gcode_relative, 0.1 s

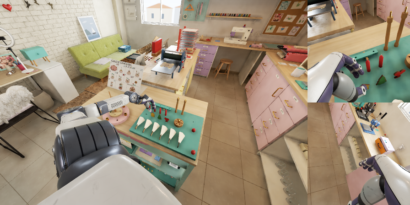R 514 -137 423, 0 0 -100, 96 -29 0, 96, tips 15 -12 123, 21 106 124, 4 106 125, -13 107 122, -28 104 102. L 476 539 104, 19 -40 -90, -91 -42 -1, 23, tips 15 -28 124, 24 -66 125, 7 -66 125, -10 -40 66, -22 -39 59. Head 51 42. Camera 103 65 720, 47 58 -67, 77 -63 0

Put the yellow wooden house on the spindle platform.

T2 G91 G1 X0.4 Y-0.6 Z-9.5 A0.2 B0.2 C-0.3 S25.2
